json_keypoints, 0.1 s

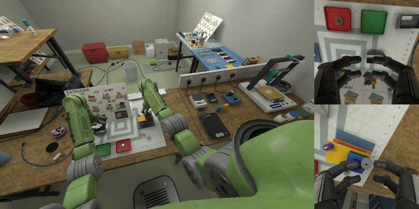R 563 -116 108, -14 -5 -99, 33 -95 0, 29, tips 19 -22 131, 18 22 130, -18 22 131, -18 -21 130. L 543 250 139, 0 -4 -100, 2 100 -4, 22, tips 18 19 131, 18 -19 131, -18 -19 131, -18 19 131. Base. Camera 108 -22 789, 60 -19 -78, -29 -96 0
{"right": {"points": [580.3, -109.8, 227.0, 555.1, -93.0, 108.3, 571.0, -139.1, 108.4], "thumb": [18.8, -22.3, 130.5], "index": [18.4, 22.4, 130.3], "middle": [-18.4, 22.1, 130.5], "ring": [-18.4, -21.4, 130.2]}, "left": {"points": [543.1, 254.7, 259.2, 543.6, 271.5, 138.6, 542.7, 229.4, 140.1], "thumb": [18.5, 19.3, 131.0], "index": [18.4, -18.9, 130.5], "middle": [-18.4, -18.8, 130.6], "ring": [-18.4, 18.6, 130.6]}, "base": [0.0, 0.0, 0.000]}

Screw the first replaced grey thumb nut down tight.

{"right": {"points": [579.2, -109.4, 226.7, 550.8, -98.5, 108.1, 576.2, -140.1, 108.2], "thumb": [18.8, -22.2, 130.5], "index": [18.4, 22.8, 130.2], "middle": [-18.4, 21.3, 130.0], "ring": [-18.4, -21.1, 130.3]}, "left": {"points": [543.1, 254.6, 259.3, 543.5, 271.4, 138.7, 542.7, 229.4, 140.1], "index": [18.4, -18.8, 130.5], "middle": [-18.4, -18.9, 130.5], "ring": [-18.4, 18.7, 130.6]}}
